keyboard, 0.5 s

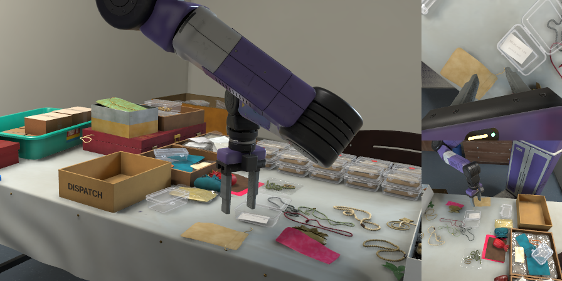R 89 411 1064, 1 100 2, 87 -2 50, 62. Camera 474, 1 23 97, 100 -5 0

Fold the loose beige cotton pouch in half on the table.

> a20 f5 s13 e19 j1 x3
